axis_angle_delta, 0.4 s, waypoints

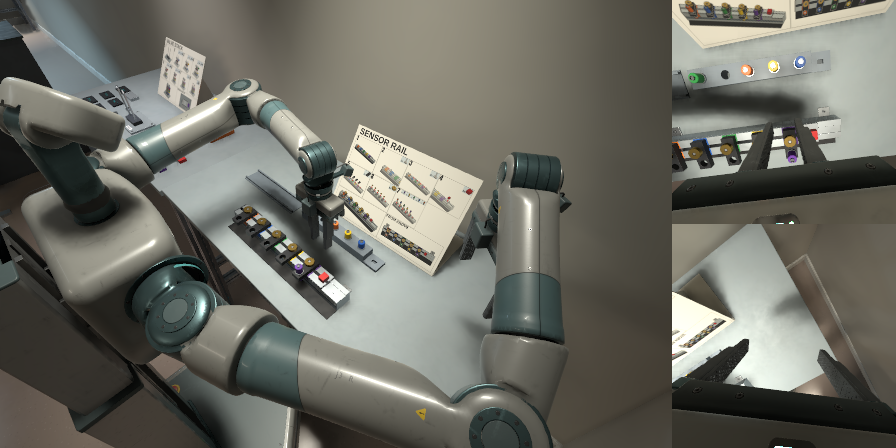R 525 -499 244, 0 0 -100, -65 -76 0, 128. L 456 -106 118, -1 0 -100, 0 -100 0, 40. Base. Camera 52 -587 814, 49 51 -71, 71 -70 -1

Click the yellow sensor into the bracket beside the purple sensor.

right position: 0.0 0.0 0.0
left position: 11.6 0.7 -2.4; rotation: -0.07 -1.00 -0.01 0.7; gripper: 4.0
base: 0.0 0.0 0.0
